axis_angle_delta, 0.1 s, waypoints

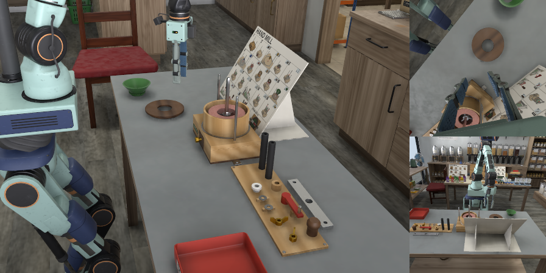R 438 114 980, 0 -2 -100, 49 87 -2, 58. Base. Camera 146 -1240 1521, 24 84 -49, 97 -26 2

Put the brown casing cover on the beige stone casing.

position: -4.2 3.7 -5.7; rotation: -0.78 0.63 0.00 2.0
base: 0.0 0.0 0.0
